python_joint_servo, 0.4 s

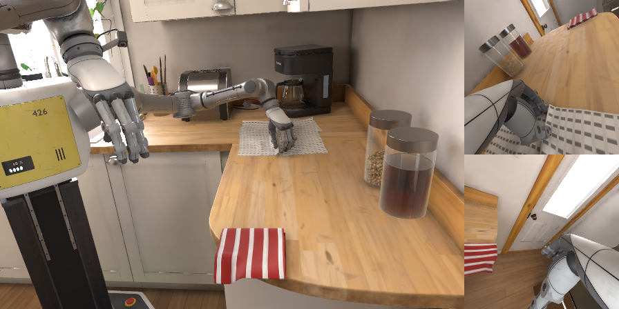R joints 111 31 -65 81 -104 95 -108, 593 98 308, 0 0 -100, 100 0 0, 104, tips 9 -10 133, 25 112 135, 7 113 135, -11 113 131. L joints -38 64 52 98 91 -72 -28, 297 771 22, 0 0 -100, -100 9 0, 29, tips 15 -28 135, 25 -73 135, 6 -74 135, -11 -74 131. Torso joints 692. Camera 1133 -75 492, -74 55 -38, 62 78 -7
right.servo_j([1.935, 0.537, -1.139, 1.411, -1.817, 1.650, -1.881])
right.gripper.move(0.104)
right.move_thumb(0.009, -0.010, 0.133)
right.move_index(0.025, 0.112, 0.135)
right.move_middle(0.007, 0.113, 0.135)
right.move_ring(-0.011, 0.113, 0.131)
left.servo_j([-0.659, 1.122, 0.900, 1.704, 1.584, -1.263, -0.488])
left.gripper.move(0.029)
left.move_thumb(0.015, -0.028, 0.135)
left.move_index(0.025, -0.073, 0.135)
left.move_middle(0.006, -0.074, 0.135)
left.move_ring(-0.011, -0.074, 0.131)
torso.move(0.692)

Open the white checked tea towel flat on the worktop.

right.servo_j([1.935, 0.537, -1.139, 1.410, -1.817, 1.650, -1.881])
left.servo_j([-0.656, 1.116, 0.893, 1.704, 1.579, -1.257, -0.492])
left.gripper.move(0.030)
